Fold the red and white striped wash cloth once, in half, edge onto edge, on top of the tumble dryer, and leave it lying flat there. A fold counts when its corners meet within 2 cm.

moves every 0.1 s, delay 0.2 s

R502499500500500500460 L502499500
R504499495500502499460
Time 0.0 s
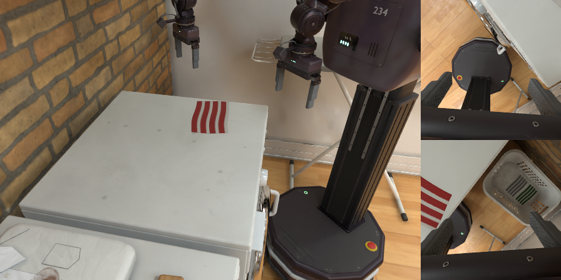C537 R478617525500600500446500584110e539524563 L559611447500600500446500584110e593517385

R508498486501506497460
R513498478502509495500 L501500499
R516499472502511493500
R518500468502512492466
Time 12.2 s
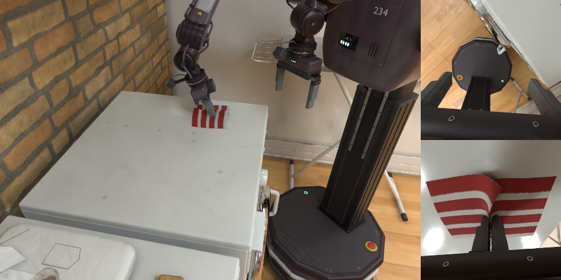C537 R502644477537593498506500600002e514535530 L559611447500600500446500584110e593517385

R501491498
R501482496
R501473493
R501467489
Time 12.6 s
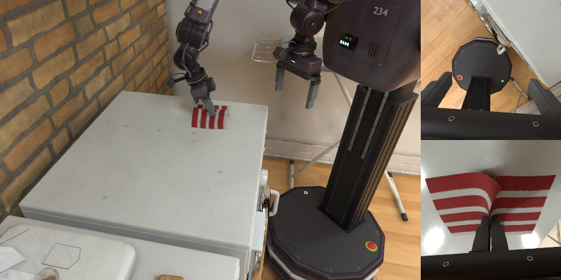C537 R502642477537593498506500600002e515535530 L558611447500600500446500584110e593517385

R501465485
R501467482
R500473482
R500478484e500496488
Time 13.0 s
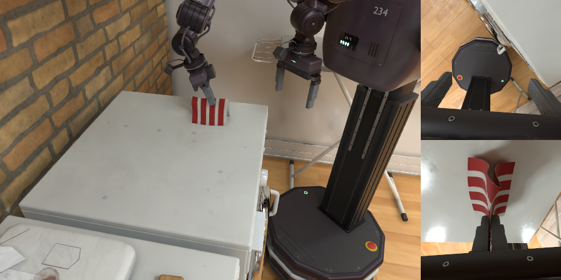C537 R502627470537593498506500600002e517527528 L559611447500600500446500584110e593517385

R501487491
hold
hold
R502500500500501500500
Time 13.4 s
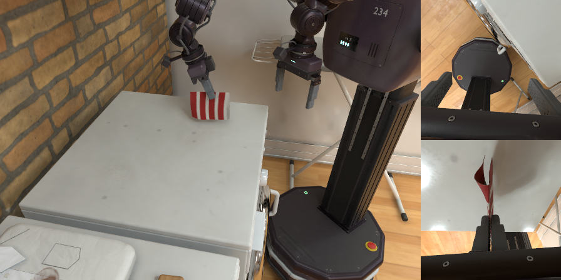C537 R501621466537593498506500600002e518526526 L559611446500600500446500584110e593517385

hold
R502499499500500500500
hold
hold
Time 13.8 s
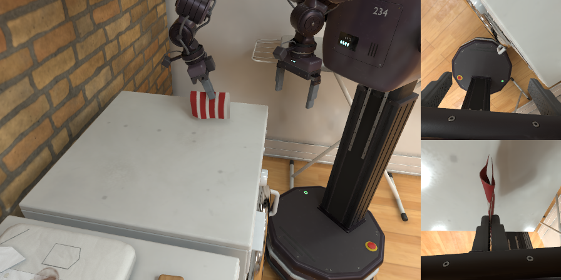C537 R502621466538593498507500600002e517526526 L559611447500600500446500584110e593517385

hold
R501508507495500500500
R502517514490499501500
R503520518487499501500
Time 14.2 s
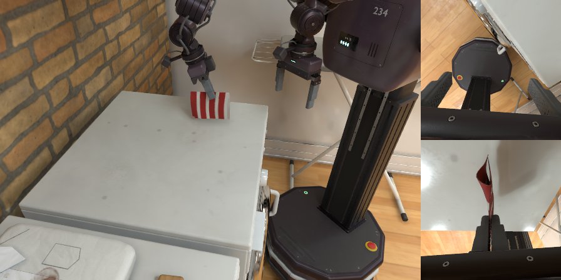C537 R502621466538593497506501600002e517526526 L559611446500600500446500584110e593517385

R502519519486500501500
R502519520486500501500
R503518520486500501500
R503516520486500501500
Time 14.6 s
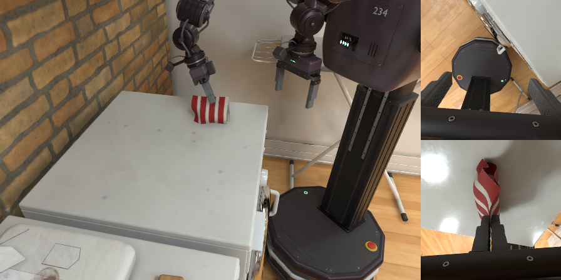C537 R502630474537591479505521598002e519533542 L559611447500600500446500584110e593517385

R503515521487500501500
R502514520489500501500
R502512516492501501500
R502506509
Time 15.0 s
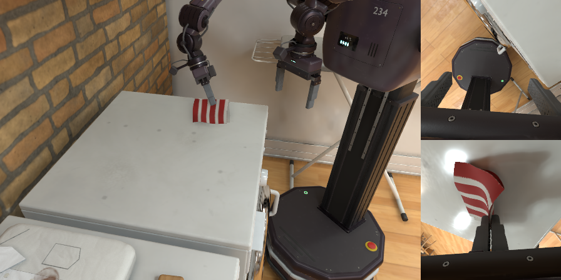C537 R503638484536584459505542591002e527545562 L559611447500600500446500584110e593517385

R502501503499500500500
hold
hold
hold
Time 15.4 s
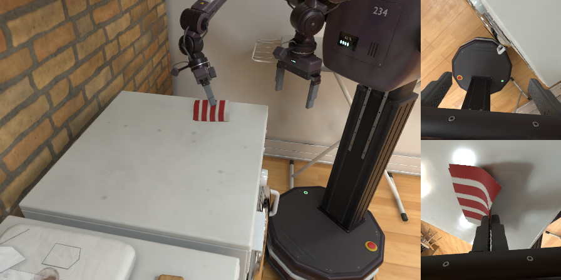C537 R503640487535583456505545589002e529548564 L559611447500600500446500584110e593517385

R501499500500500500538
hold
hold
hold
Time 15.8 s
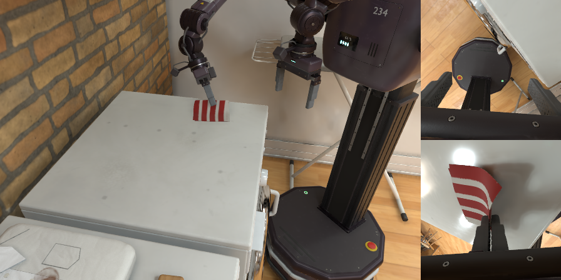C537 R503640487535583456505545589002e529548564 L559611447500600500446500584110e593517385

hold
hold
hold
hold
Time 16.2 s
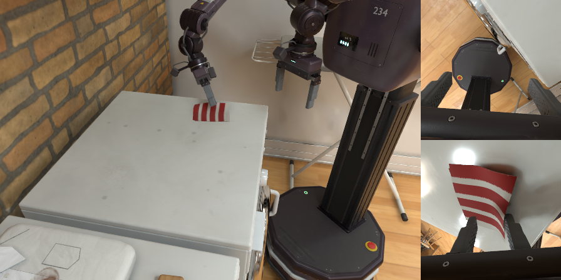C537 R503640487535583456505545589040e529548564 L559611447500600500446500584110e593517385

R502497503
R502494511
R502488518
R503480522503500500500
R503471521507500500500
